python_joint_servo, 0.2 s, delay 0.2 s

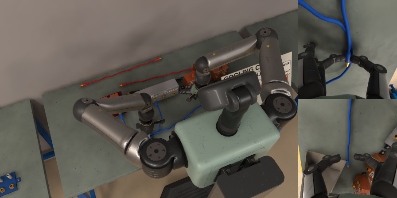R joints 95 32 -113 119 -73 -7 150, 427 -149 92, 2 -5 -100, 91 42 0, 30, tips 0 -25 129, 23 103 129, 0 22 130, -23 103 129. L joints 87 35 -120 119 -65 -18 159, 385 174 13, 1 4 -100, -98 22 0, 8, tips 0 15 129, 23 -84 142, 0 -11 131, -23 -87 141. Torso joints 828. Base. Camera -241 353 1372, 52 -17 -84, -37 -93 -4
right.servo_j([1.666, 0.563, -1.965, 2.075, -1.277, -0.120, 2.617])
right.gripper.move(0.030)
right.move_thumb(0.000, -0.025, 0.129)
right.move_index(0.023, 0.103, 0.129)
right.move_middle(0.000, 0.022, 0.130)
right.move_ring(-0.023, 0.103, 0.129)
left.servo_j([1.524, 0.615, -2.093, 2.084, -1.134, -0.313, 2.772])
left.gripper.move(0.008)
left.move_thumb(0.000, 0.015, 0.129)
left.move_index(0.023, -0.084, 0.142)
left.move_middle(0.000, -0.011, 0.131)
left.move_ring(-0.023, -0.087, 0.141)
torso.move(0.828)
base.move(0.000, 0.000, 0.000)

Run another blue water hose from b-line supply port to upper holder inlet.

right.gripper.move(0.029)
right.move_index(0.023, 0.103, 0.128)
right.move_middle(0.000, 0.023, 0.130)
right.move_ring(-0.023, 0.103, 0.128)
left.servo_j([1.554, 0.644, -2.079, 2.118, -1.160, -0.290, 2.778])
left.gripper.move(0.000)
left.move_thumb(0.000, 0.008, 0.125)
left.move_index(0.023, -0.078, 0.145)
left.move_middle(0.000, 0.001, 0.124)
left.move_ring(-0.023, -0.084, 0.143)
